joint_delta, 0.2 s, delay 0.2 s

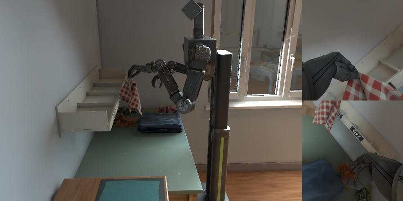R joints -39 24 28 143 -131 65 166, 314 -299 322, 13 5 -99, 94 30 14, 30, tips 12 18 104, 18 61 105, 3 61 105, -10 61 102, -23 63 92. L joints 11 7 -30 139 -26 -75 25, 487 90 496, 67 0 -74, -74 0 -67, 0, tips 13 -32 106, 17 -44 106, 3 -42 106, -11 -39 102, -23 -40 92. Torso joints 940. Base. Camera 336 1735 867, 1 -95 -31, -100 -1 -2

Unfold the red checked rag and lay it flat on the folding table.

R500500500500500500500501t500500500i500500500m500500500r500500500 L481509506472496538520500t501480493i500509497m501506497r500500500l500500500
